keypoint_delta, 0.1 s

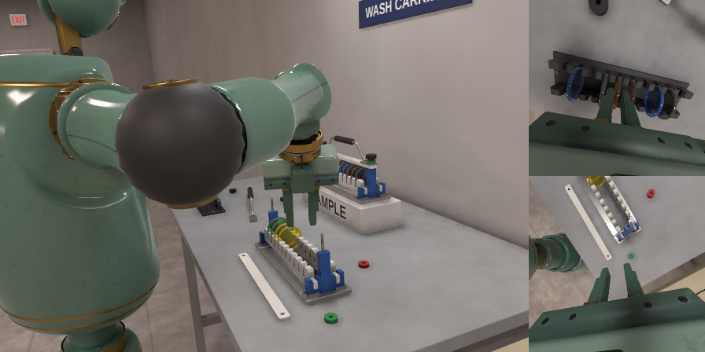R 42 231 627, 0 95 30, 100 0 1, 26. L -251 374 1402, 1 100 1, 35 0 -94, 14. Base. Camera 434, -2 24 97, 100 8 0

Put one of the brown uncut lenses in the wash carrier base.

R500500500 L501500499494501514503500488 B500500500
